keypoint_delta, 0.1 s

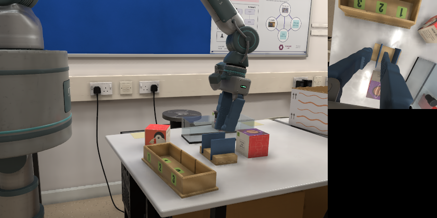R 169 212 803, -20 98 -7, -31 0 95, 27. Camera 318, 0 20 98, 100 0 0

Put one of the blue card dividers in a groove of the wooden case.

R500514500502501501502501501
